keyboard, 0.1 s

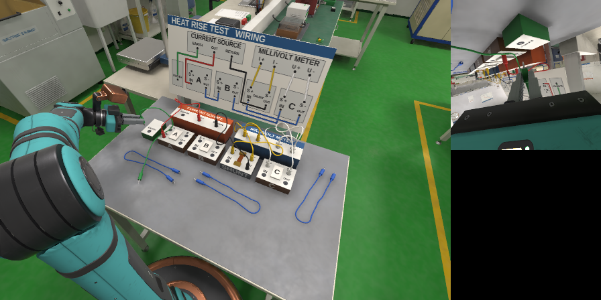R -327 575 641, 83 41 39, -43 0 90, 12. Camera 1484, 1 76 65, 100 -2 0

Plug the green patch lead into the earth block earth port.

> d1 f3 x11
